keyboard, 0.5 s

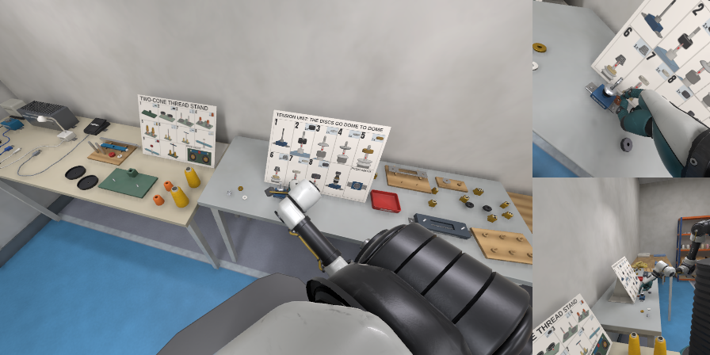R 104 660 430, 0 100 0, 10 0 99, 0, tips 32 78 94, 29 110 121, 5 40 64, -10 37 59, -22 38 54. Base. Head -32 50. Camera 688, 0 77 64, 100 0 0

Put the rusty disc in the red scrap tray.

> a1 f4 w1
